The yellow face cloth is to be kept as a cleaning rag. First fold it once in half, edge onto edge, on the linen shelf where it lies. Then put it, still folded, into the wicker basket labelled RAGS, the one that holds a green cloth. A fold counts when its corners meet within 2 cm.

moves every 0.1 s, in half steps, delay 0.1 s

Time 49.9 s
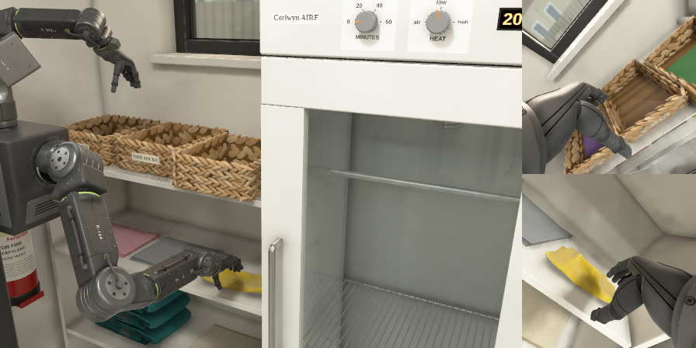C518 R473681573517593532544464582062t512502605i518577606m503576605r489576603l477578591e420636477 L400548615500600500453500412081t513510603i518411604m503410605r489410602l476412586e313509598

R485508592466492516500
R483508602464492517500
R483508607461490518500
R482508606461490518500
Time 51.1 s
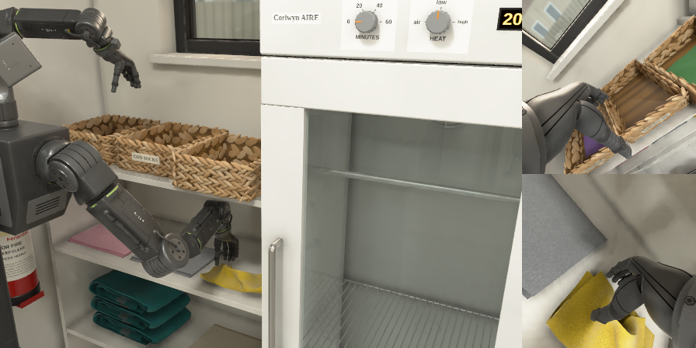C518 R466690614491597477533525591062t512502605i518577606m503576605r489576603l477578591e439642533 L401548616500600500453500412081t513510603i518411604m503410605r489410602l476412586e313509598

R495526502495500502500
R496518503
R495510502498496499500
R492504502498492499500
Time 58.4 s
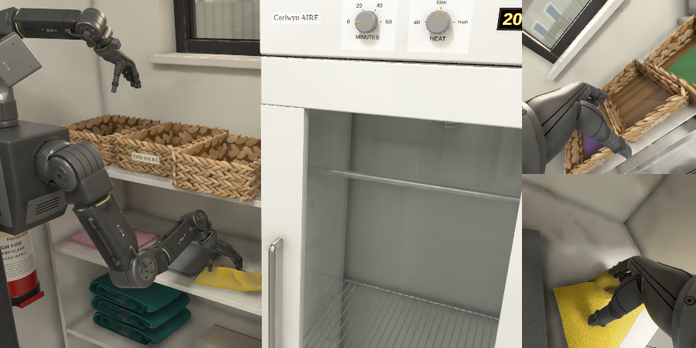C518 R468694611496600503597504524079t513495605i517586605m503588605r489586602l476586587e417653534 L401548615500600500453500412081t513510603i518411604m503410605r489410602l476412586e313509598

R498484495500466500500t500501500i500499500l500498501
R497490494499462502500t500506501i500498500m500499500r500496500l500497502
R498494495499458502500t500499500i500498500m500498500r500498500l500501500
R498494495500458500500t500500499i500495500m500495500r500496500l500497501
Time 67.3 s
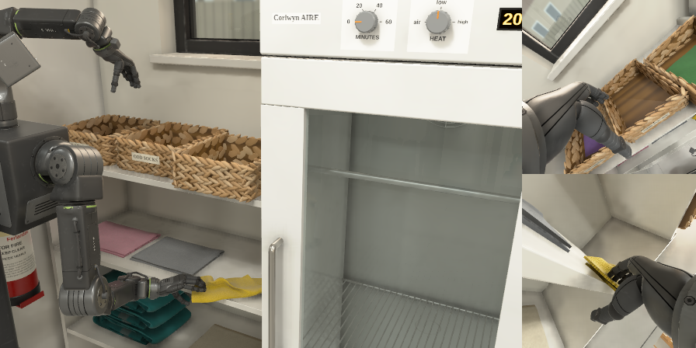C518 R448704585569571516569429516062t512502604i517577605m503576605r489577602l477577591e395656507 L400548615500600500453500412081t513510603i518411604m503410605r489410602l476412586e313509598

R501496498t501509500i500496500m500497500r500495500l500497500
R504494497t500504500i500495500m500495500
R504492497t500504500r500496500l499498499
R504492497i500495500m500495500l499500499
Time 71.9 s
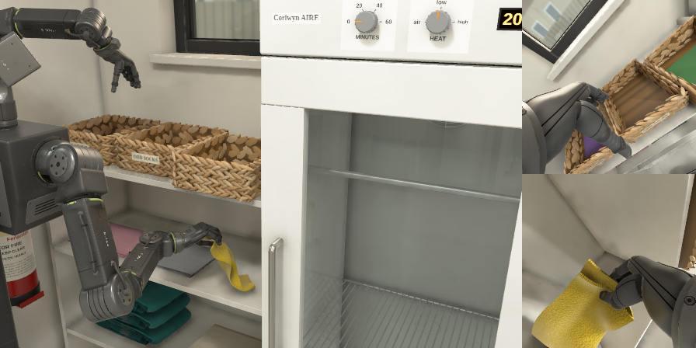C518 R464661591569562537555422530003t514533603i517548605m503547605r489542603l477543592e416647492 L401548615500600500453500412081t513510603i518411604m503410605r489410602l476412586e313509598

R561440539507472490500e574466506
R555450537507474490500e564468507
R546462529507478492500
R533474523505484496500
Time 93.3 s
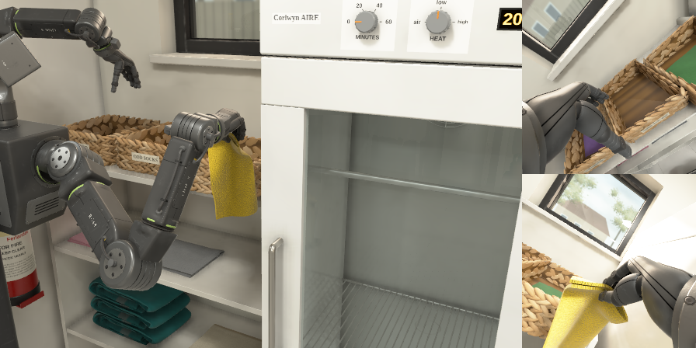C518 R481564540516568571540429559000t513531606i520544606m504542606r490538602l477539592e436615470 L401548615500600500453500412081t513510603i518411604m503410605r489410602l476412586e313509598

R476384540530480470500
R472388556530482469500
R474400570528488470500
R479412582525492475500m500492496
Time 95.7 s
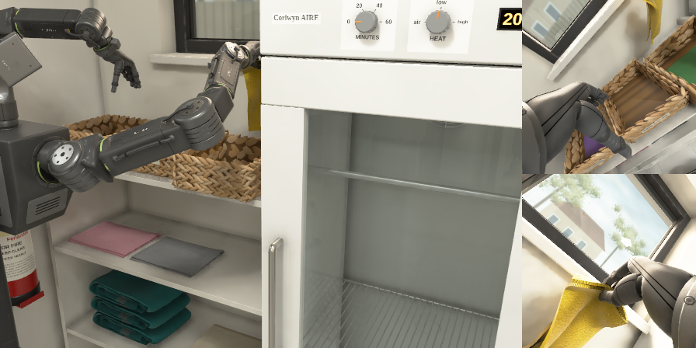C518 R498534634537560571527420554000t513531606i520544606m503542606r490538602l477539592e465555521 L401548615500600500453500412081t513510603i518411604m503410605r489410602l476412586e312509598

hold
hold
hold
hold
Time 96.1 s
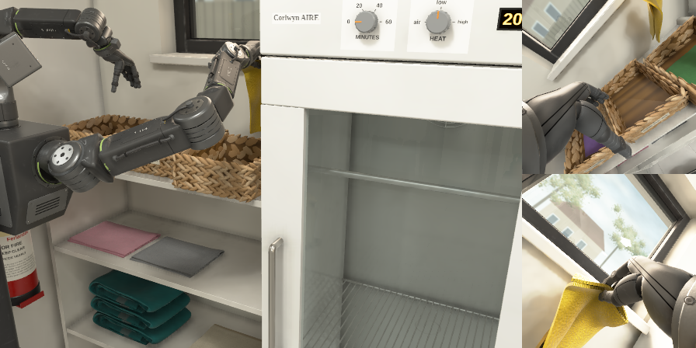C518 R498533634537560571527420554000t513531606i520544606m503542606r490538602l477539592e465554521 L401548615500600500453500412081t513510603i518411604m503410605r489410602l476412586e312509598

R492498498
hold
hold
hold
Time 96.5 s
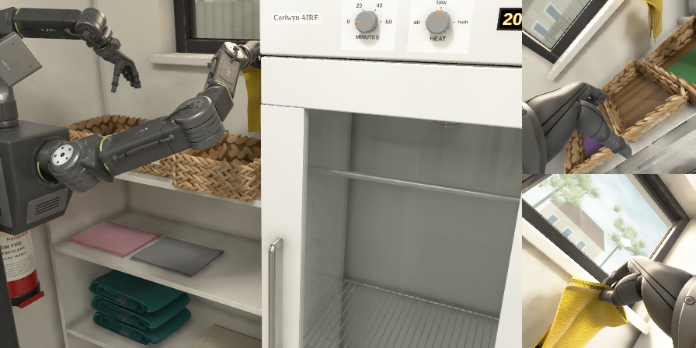C518 R498533634537560571527420554000t513531606i520544606m503542606r490538602l477539592e465554521 L401548615500600500453500412081t513510603i518411604m503410605r489410602l476412586e312509598

hold
hold
hold
hold
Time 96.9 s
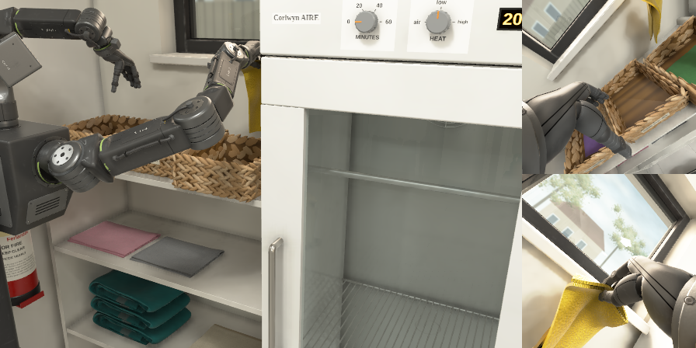C518 R498533634537560571527420554000t513531606i520544606m503542606r490538602l477539592e465554521 L401548615500600500453500412081t513510603i518411604m503410605r489410602l476412586e312509598

hold
hold
hold
hold
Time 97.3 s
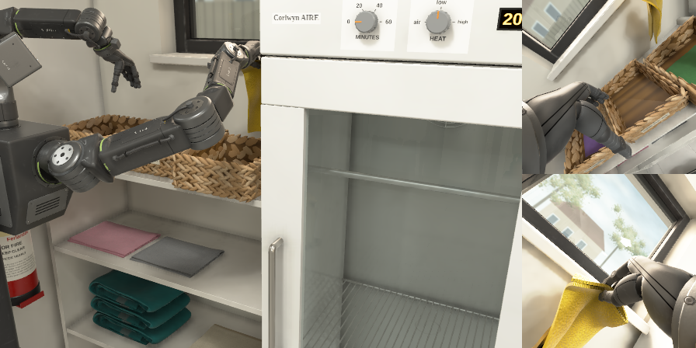C518 R498533634537560571527420554000t513531606i520544606m503542606r490538602l477539592e465554521 L401548615500600500453500412081t513510603i518411604m503410605r489410602l476412586e312509598

hold
hold
hold
hold
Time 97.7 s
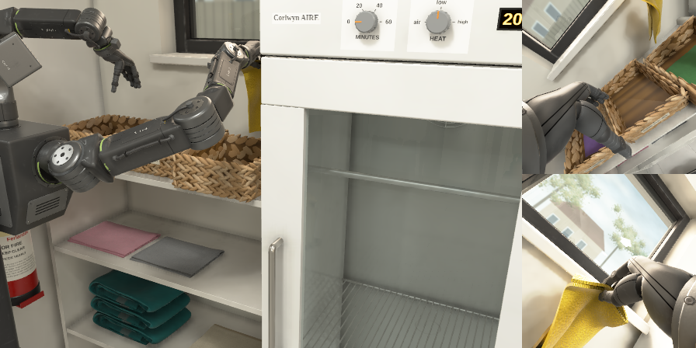C518 R498533634537560571527420554000t513531606i520544606m503542606r490538602l477539592e465554521 L401548615500600500453500412081t513510603i518411604m503410605r489410602l476412586e312509598

hold
hold
hold
hold
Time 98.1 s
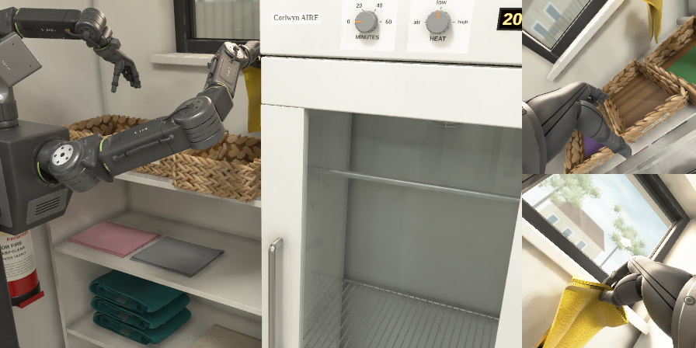C518 R498533634537560571527420554000t513531606i520544606m503542606r490538602l477539592e465554521 L401548615500600500453500412081t513510603i518411604m503410605r489410602l476412586e312509598

hold
hold
hold
hold
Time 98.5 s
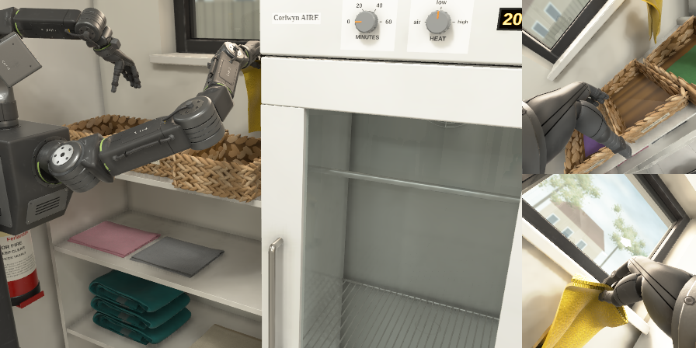C518 R498533634537560571527420554000t513531606i520544606m503542606r490538602l477539592e465554521 L401548615500600500453500412081t513510603i518411604m503410605r489410602l476412586e312509598

hold
hold
hold
hold
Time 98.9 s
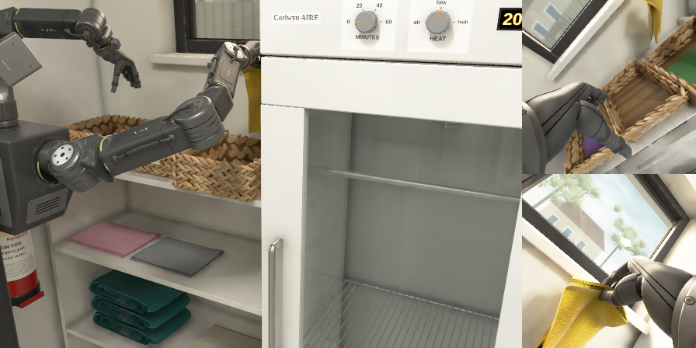C518 R498533634537560571527420554000t513531606i520544606m503542606r490538602l477539592e465554521 L401548615500600500453500412081t513510603i518411604m503410605r489410602l476412586e312509598

hold
hold
hold
hold
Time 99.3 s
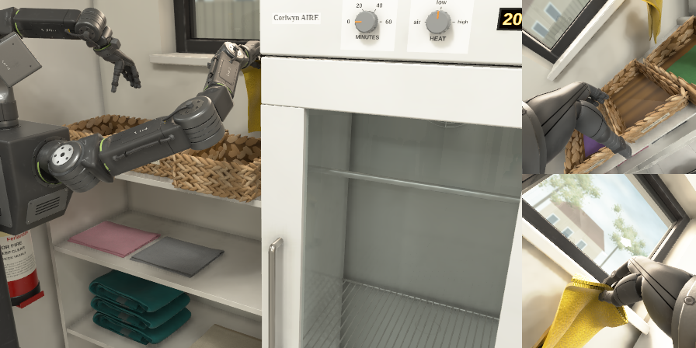C518 R498533634537560571527420554000t513531606i520544606m503542606r490538602l477539592e465554521 L401548615500600500453500412081t513510603i518411604m503410605r489410602l476412586e312509598

hold
hold
hold
hold
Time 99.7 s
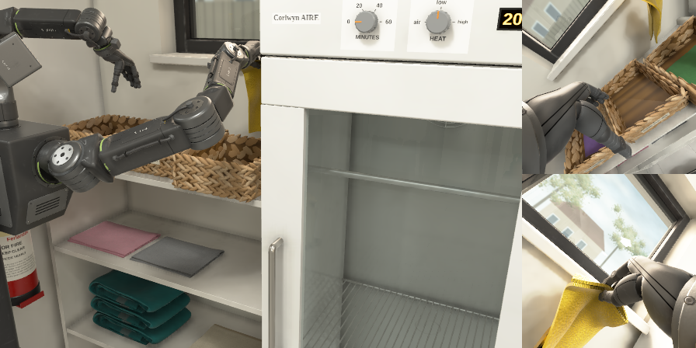C518 R498533634537560571527420554000t513531606i520544606m503542606r490538602l477539592e465554521 L401548615500600500453500412081t513510603i518411604m503410605r489410602l476412586e312509598

hold
hold
hold
hold
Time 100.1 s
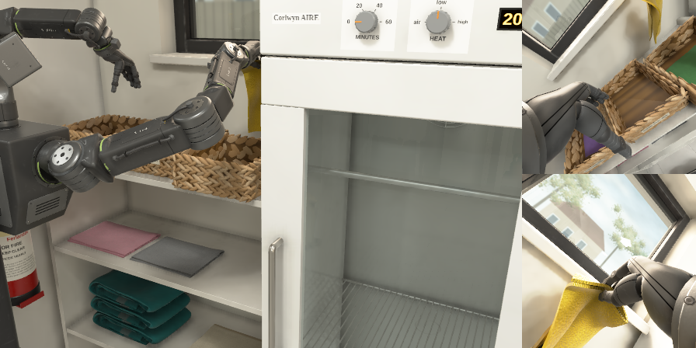C518 R498533634537560571527420554000t513531606i520544606m503542606r490538602l477539592e465554521 L401548615500600500453500412081t513510603i518411604m503410605r489410602l476412586e312509598

hold
hold
hold
hold
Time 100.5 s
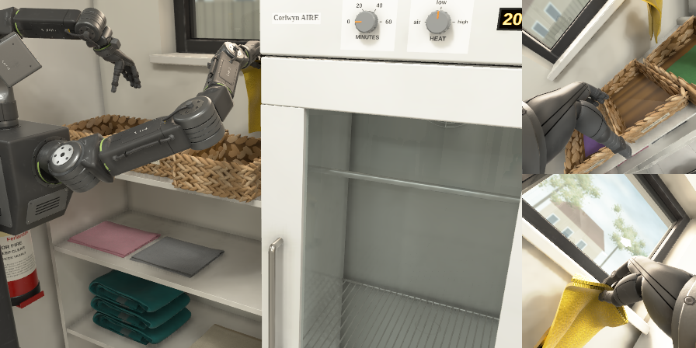C518 R498533634537560571527420554000t513531606i520544606m503542606r490538602l477539592e465554521 L401548615500600500453500412081t513510603i518411604m503410605r489410602l476412586e312509598

hold
hold
hold
hold
hold
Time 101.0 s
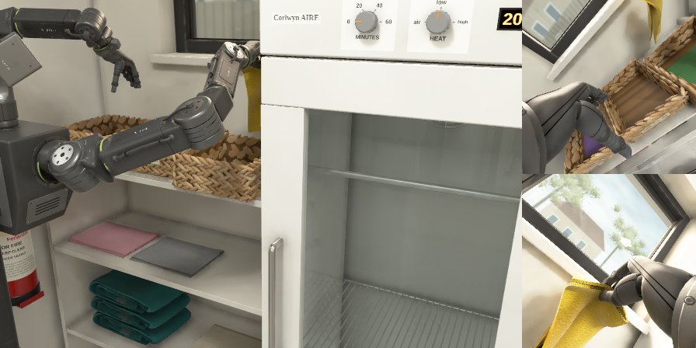C518 R498533634537560571527420554000t513531606i520544606m503542606r490538602l477539592e465554521 L401548615500600500453500412081t513510603i518411604m503410605r489410602l476412586e312509598

hold
hold
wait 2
R498500504502500501500
R501502510
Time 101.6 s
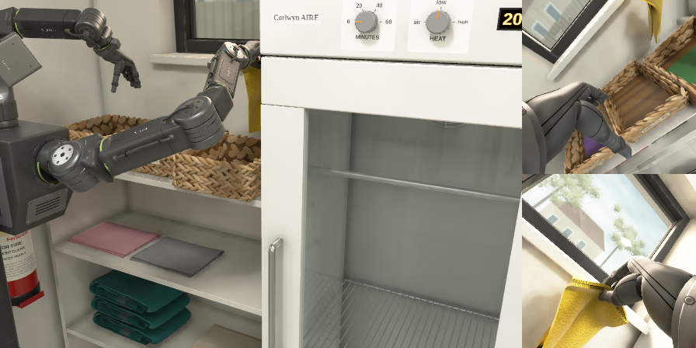C518 R498533634537560571527420554000t513531606i520544606m503542606r490538602l477539592e465554521 L401548615500600500453500412081t513510603i518411604m503410605r489410602l476412586e312509598

R507508517
R508516523500502500500
R510532524
R506546522499502502500e501504514
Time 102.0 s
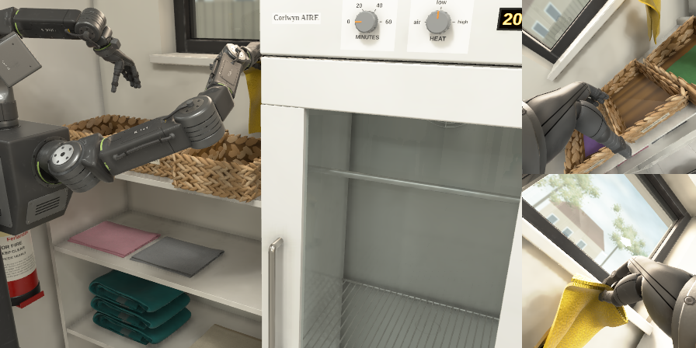C518 R499534636537560571527420553000t513531606i520544606m503542606r490538602l477539592e465554523 L401548615500600500453500412081t513510603i518411604m503410605r489410602l476412586e312509598

R503560511496502503500e502506501
R497570501494502503500e502506492
R492578493491500504500
R491580488491500504500
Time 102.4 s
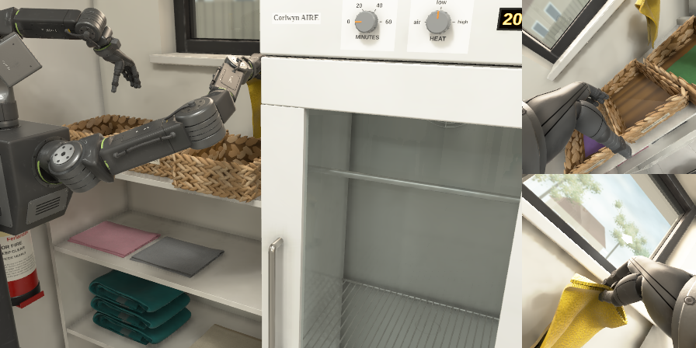C518 R501543639537561570529421554000t513531606i520544606m503542606r490538602l477539592e466555524 L401548615500600500453500412081t513510603i518411604m503410605r489410602l476412586e312509598

R488576484490500506500e504514480
R485570478490500506500
R479562471487500507500
R475554462487500507500
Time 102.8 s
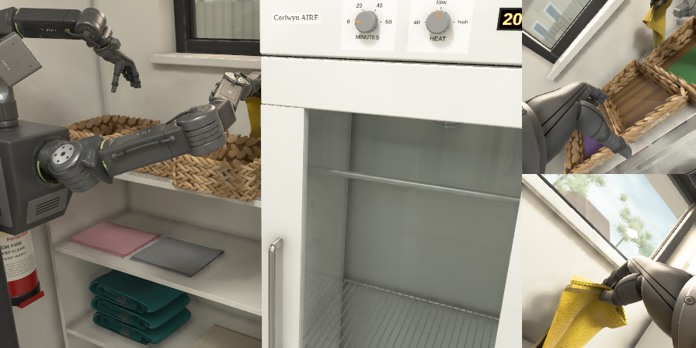C518 R500557637536566566531425558000t513531606i520544606m503542606r490538602l477539592e467558520 L401548615500600500453500412081t513510603i518411604m503410605r489410602l476412586e312509598

R473546454486500509500
R470542450485498508500
R471538448485498508500
R468540449485500508500
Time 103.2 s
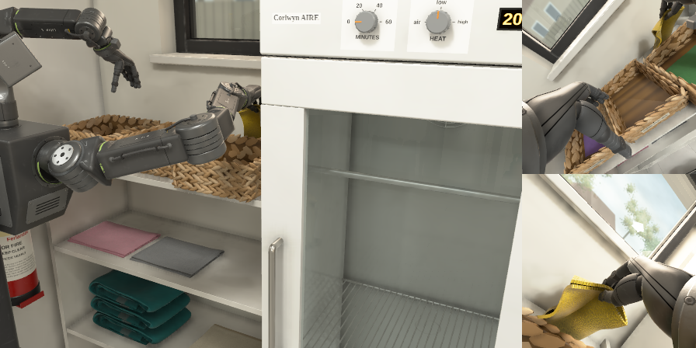C518 R495567629532573561534431564000t513531606i520544606m503542606r490538602l477539592e467562513 L401548615500600500453500412081t513510603i518411604m503410605r489410602l476412586e312509598

R468538449485500508500
R468538449485500508500
R468534449485500508500
R469530447485500508500
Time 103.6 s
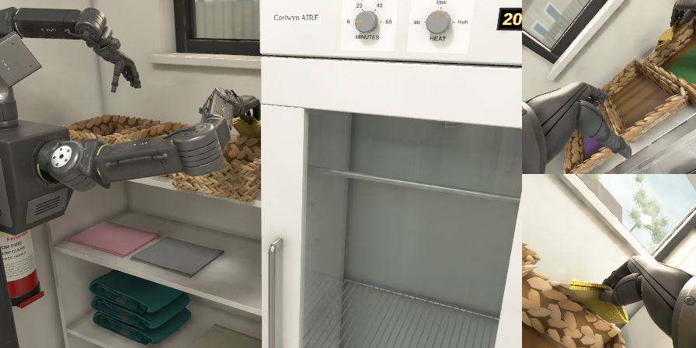C518 R491575621529579554537438569000t513531606i520544606m503542606r490538602l477539592e466566506 L401548615500600500453500412081t513510603i518411604m503410605r489410602l476412586e312509598

R468526446484500509500
R469522444484500509500
R469518444484498509500
R469518444482498508500
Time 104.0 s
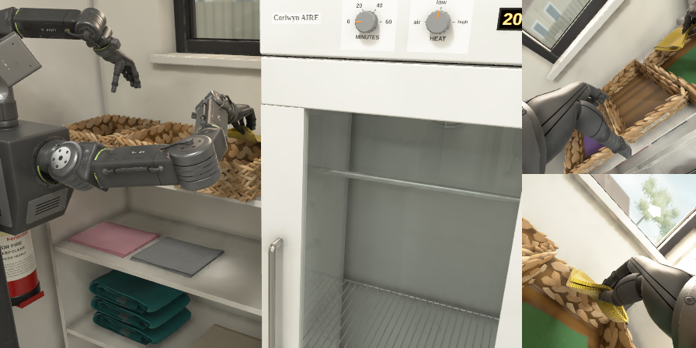C518 R486580611525585547540447574000t513531606i520544606m503542606r490538602l477539592e465571500 L401548615500600500453500412081t513510603i518411604m503410605r489410602l476412586e312509598

R468516446482500508500
R468516446482500508500
R469518447481500510500
R470522450480500512500
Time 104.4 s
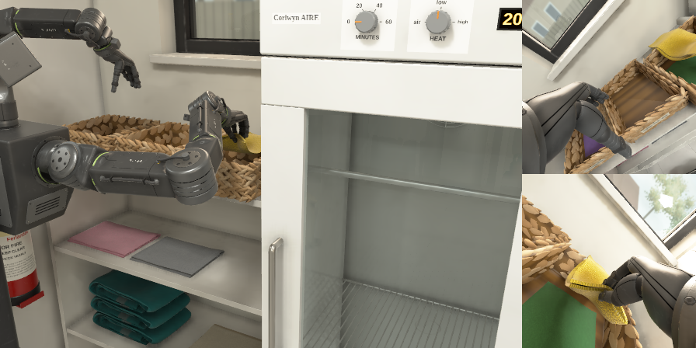C518 R481583602521590539542456579000t513531606i520544606m503542606r490538602l477539592e464577495 L401548615500600500453500412081t513510603i518411604m503410605r489410602l476412586e312509598

R474526456477500513500
R476530460475498512500
R480534466473498513500
R480536469472498514500
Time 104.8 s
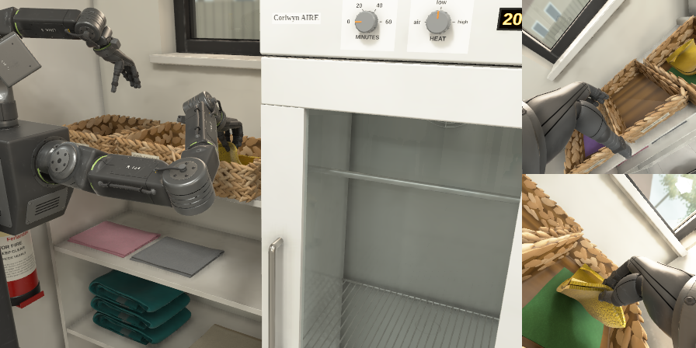C518 R476588594514595527545469584000t513530606i520544606m503541606r490538602l477539592e463581492 L401548615500600500453500412081t513510603i518411604m503410605r489410602l476412586e313509598

R482534474472498514500
R485530478475498512500
R489524483481500510500
R491518488487500507500
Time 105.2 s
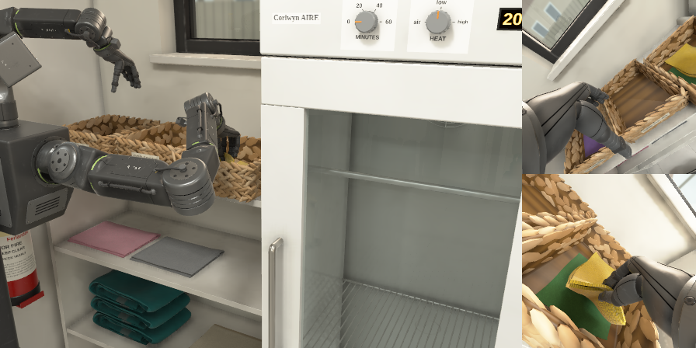C518 R474594589507599514545484588000t513530606i520543606m503541606r490538602l477539592e463581492 L401548615500600500453500412081t513510603i518411604m503410605r489410602l476412586e313509598

R493510492
hold
R496498498497500501500
hold
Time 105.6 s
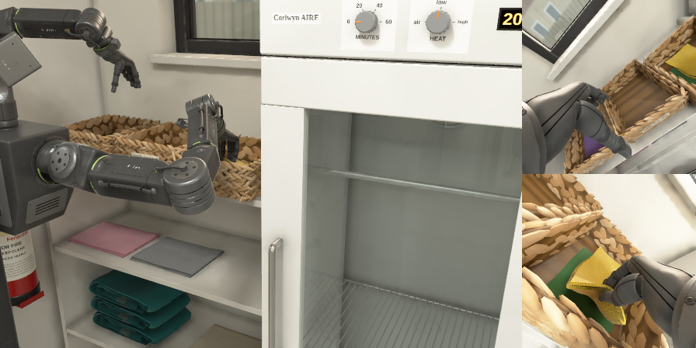C518 R473597587503600507546492589000t513530606i520543606m503541606r490538602l477539592e463581492 L401548615500600500453500412081t513510603i518411604m503410605r489410602l476412586e313509598

hold
hold
hold
R496500498
R497502501t501519493i497491496m501496498r500502500l499503500
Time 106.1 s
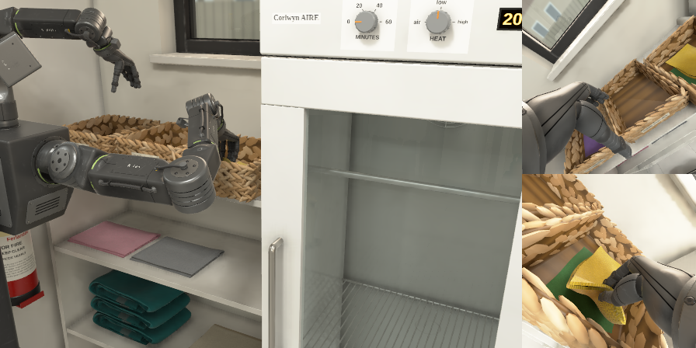C518 R473597587503600506546493589000t513530606i520543606m503541606r490538602l477539592e463580493 L401548615500600500453500412081t513510603i518411604m503410605r489410602l476412586e313509598

Rt500511497i498496498m501500499r500505500l500503500
R498502504t500499499i499506500m500509500r500510500l499510500
R498502504t500503499i499500499m500504499r500505500l500505500
R498502504t500498499i499505499m500507499r500507500l500508500
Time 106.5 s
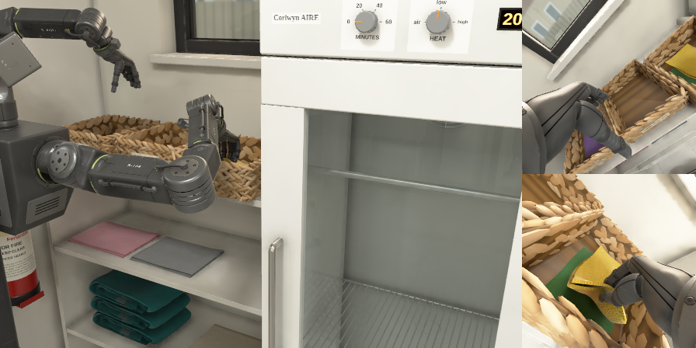C518 R473598587503600506546493589005t512530605i518547606m503547606r490545602l477546592e463580493 L401548615500600500453500412081t513510603i518411604m503410605r489410602l476412586e313509598

R498502504t500501499i499502499m500503499r500503500l500504500
R499504502t501494498i499508498m501508499r500508500l501506500
R501504503t501497499i500503499m500502500r500503500l500503500
R500504504498500499500t500493500i500506500m500505500r500507500l500507500
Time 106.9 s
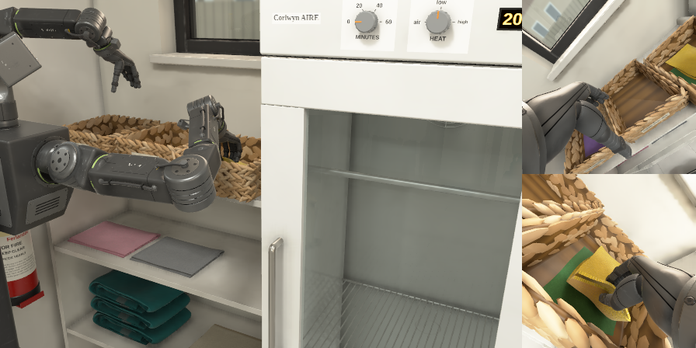C518 R473598588503600506546493589009t512529604i517551605m503552605r490550602l477551592e463580493 L401548615500600500453500412081t513510603i518411604m503410605r489410602l476412586e313509598

Rt500495501i500504501m500503501r500505500l500506500
R498502504t500492501i500507501m500507501r500509500l500508500
R498500504500500500500t500496500i500503500m500503500r500503500l500504500
R500494504t500494500i500506500m500506500r500506500l500506500
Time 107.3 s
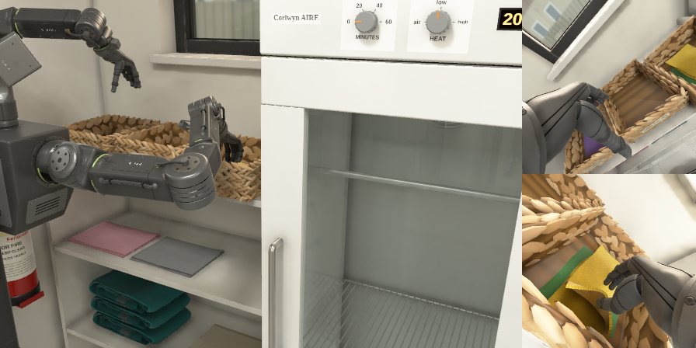C518 R474599589503600505546494589023t513522604i517558605m503557605r490558602l477559592e464579494 L401548615500600500453500412081t513510603i518411604m503410605r489410602l476412586e313509598

R500486504505500498500t500499500i500501500m500501500r500501500l500502500
R501476507508500498500t500495500i500504500m500505500r500505500l500505500
R501464507512500495500t500498500i500502500m500502500r500502500l500502500
R497452510513502493500t500496500i500504500m500504500r500504500l500504500
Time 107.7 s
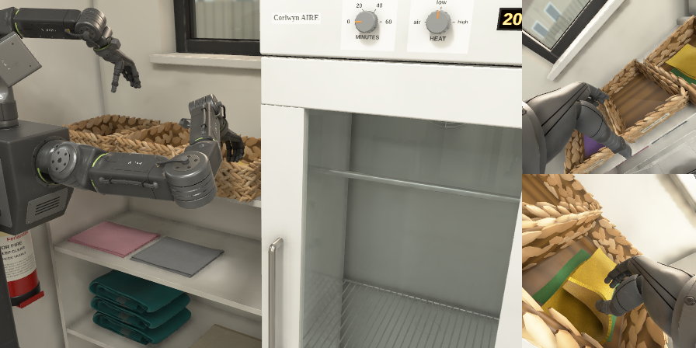C518 R474597590504600508545491589034t513516604i517562605m503563605r490563602l477565592e464578494 L401548615500600500453500412081t513510603i518411604m503410605r489410602l476412586e312509598

R493440510514504491500m500502500r500502500l500502500
R486428513516508491500t500496500i500504500m500504500r500504500l500504500
R480416516517512489500i500502500m500502500r500502500l500502500
R472408519517516489500t500496500i500504500m500504500r500504500l500504500
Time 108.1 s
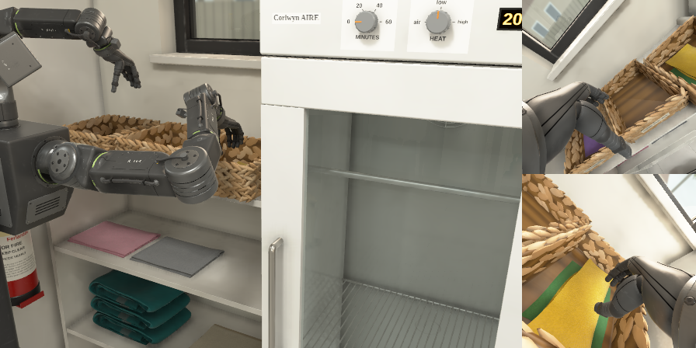C518 R474588592508599515547483587040t512513604i517566605m503566605r490566602l477568592e464576495 L401548615500600500453500412081t513510603i518411604m503410605r489410602l476412586e312509598

R467402519517518489500t500498500i500502500m500502500r500502500l500502500e503448529
R465408518516518491500t500496500i500504500m500504500r500504500l500503499
R468418517514516491500t500498500i500502500m500502500r500502500
R475436512510512494500t500497500i500503500m500503500r500503500l500503500
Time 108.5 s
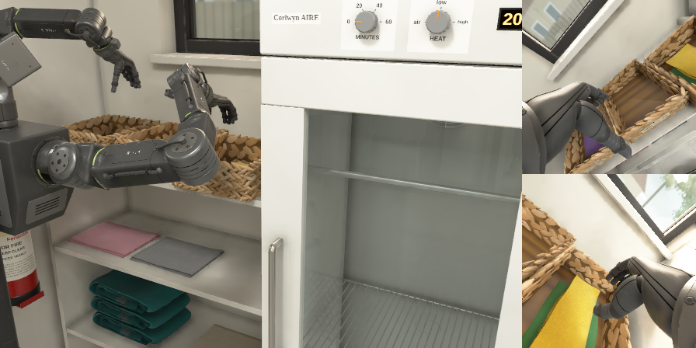C518 R469571596517596524555471578048t512509604i517570605m503570605r489571602l477572592e464567499 L400548615500600500453500412081t513510603i518411604m503410605r489410602l476412586e313509598

R482454508507510495500e494460511
R489474503r500501500
R493488501
Rl500501500
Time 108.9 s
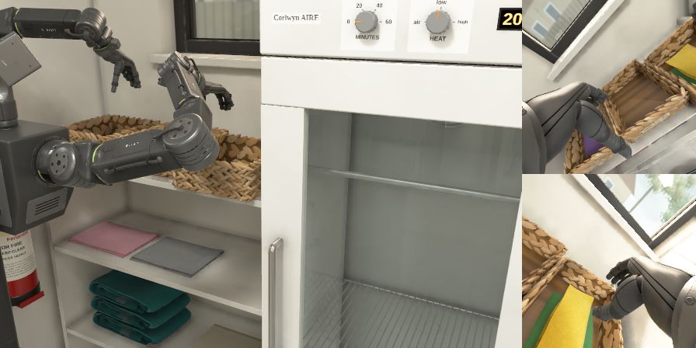C518 R467564598521594527558466574052t512507605i517572605m503572605r489572602l477575592e464560501 L401548615500600500453500412081t513510603i518411604m503410605r489410602l476412586e313509598

hold
hold
hold
hold
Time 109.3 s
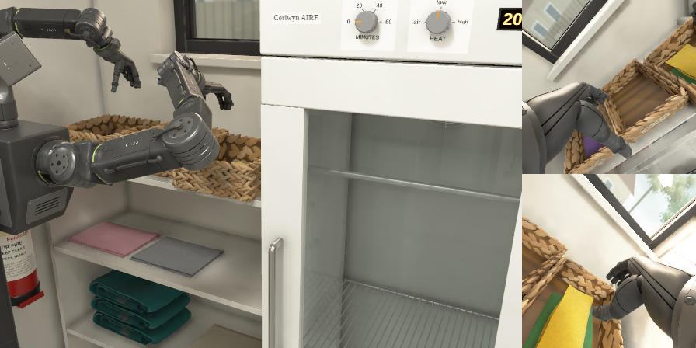C518 R467563598521594527558466574053t512507604i517572605m503572605r489572602l477575592e464560501 L401548615500600500453500412081t513510603i518411604m503410605r489410602l476412586e313509598

hold
hold
hold
hold
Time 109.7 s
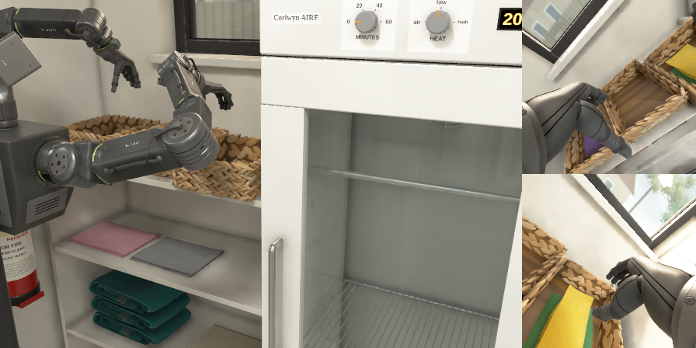C518 R467563598521594527558466574053t512507604i517572605m503572605r489572602l477575592e464560501 L401548615500600500453500412081t513510603i518411604m503410605r489410602l476412586e313509598

done
